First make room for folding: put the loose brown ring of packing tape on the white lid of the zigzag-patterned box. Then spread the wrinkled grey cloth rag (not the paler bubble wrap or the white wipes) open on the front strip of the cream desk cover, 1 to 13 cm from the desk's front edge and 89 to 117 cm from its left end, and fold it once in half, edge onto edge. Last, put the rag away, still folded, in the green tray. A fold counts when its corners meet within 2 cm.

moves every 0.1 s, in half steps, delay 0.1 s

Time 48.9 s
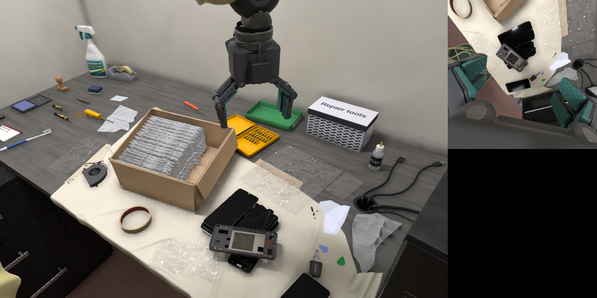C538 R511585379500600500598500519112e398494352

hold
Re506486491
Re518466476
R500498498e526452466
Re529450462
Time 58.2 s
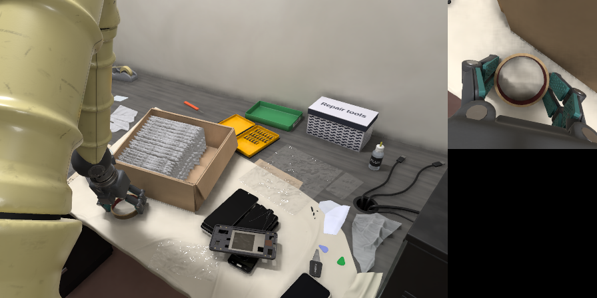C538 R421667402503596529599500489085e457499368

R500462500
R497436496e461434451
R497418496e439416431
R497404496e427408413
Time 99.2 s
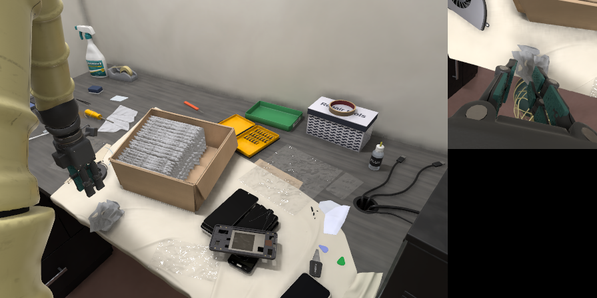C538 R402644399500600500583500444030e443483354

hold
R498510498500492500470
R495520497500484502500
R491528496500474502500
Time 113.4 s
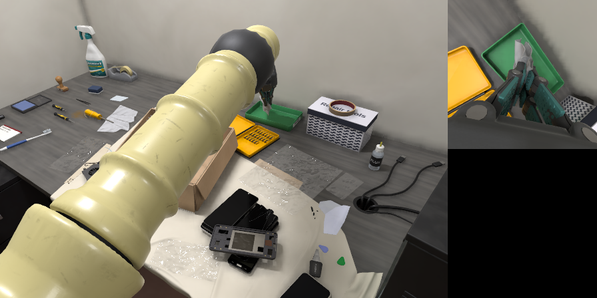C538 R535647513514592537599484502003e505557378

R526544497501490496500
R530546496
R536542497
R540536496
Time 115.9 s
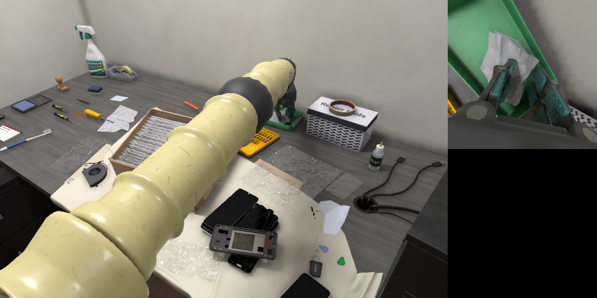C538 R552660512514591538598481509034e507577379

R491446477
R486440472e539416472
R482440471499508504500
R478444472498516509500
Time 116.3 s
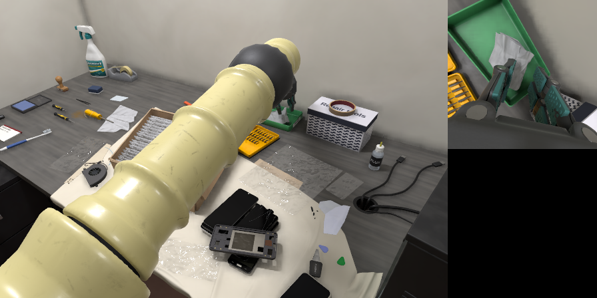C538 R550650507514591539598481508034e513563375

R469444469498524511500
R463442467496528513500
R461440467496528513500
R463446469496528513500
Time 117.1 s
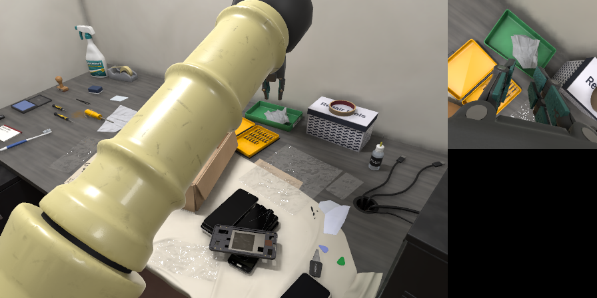C538 R538630496512594533597497474034e516534365

Re500502502
hold
hold
hold
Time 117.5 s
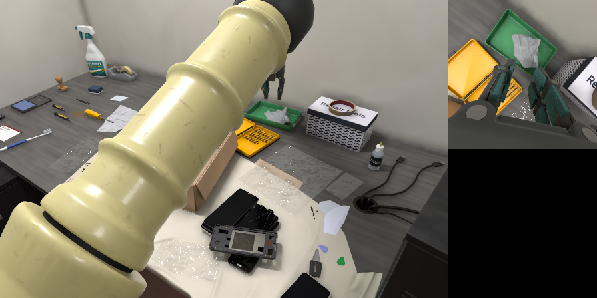C538 R537630496512594532597497474034e516534365

hold
hold
hold
hold
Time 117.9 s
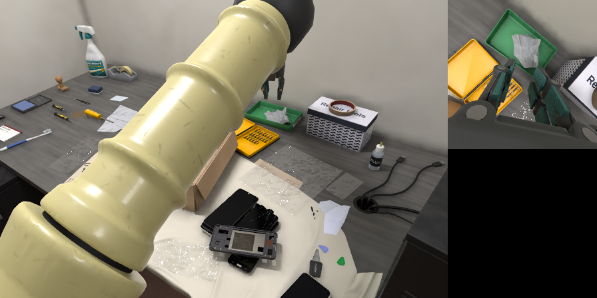C538 R537630496512594532597497474034e516534365

hold
hold
hold
hold
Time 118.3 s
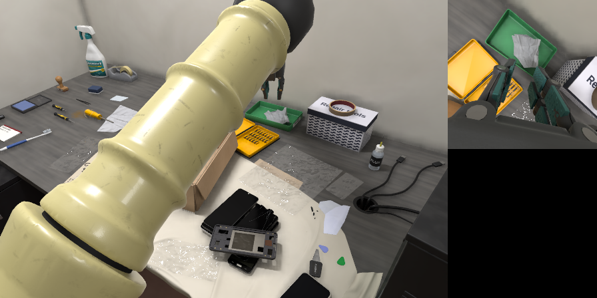C538 R537630496512594532597497474034e516534365

done
